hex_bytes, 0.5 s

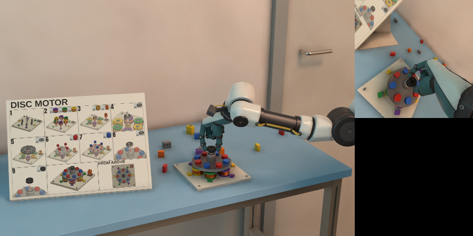R 105 689 1578, -2 100 1, -62 -2 78, 3, tips -1 35 124, 31 61 125, 7 45 69, -10 42 61, -21 41 56. Base. Camera 781, 0 35 94, 100 1 0

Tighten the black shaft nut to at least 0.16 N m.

800800800800800800FE98547CE7F87B68217F9800800800800800800800800800800800800
